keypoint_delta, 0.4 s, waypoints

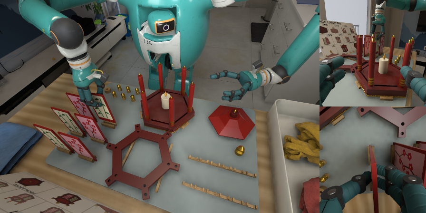R -247 401 402, -2 100 -4, -33 -4 -94, 0, tips 0 -8 145, 12 8 146, -12 8 146. L 194 405 456, -98 0 -19, -19 0 98, 89, tips 0 54 145, 12 -53 146, -12 -53 147. Base. Camera 1340, -5 74 67, 100 7 0

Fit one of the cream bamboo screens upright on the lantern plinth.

R526379501502500504498500496t500525484i500480489m500481490 L500500500499500504501500496t500500500i500499500m500499500 B500500500
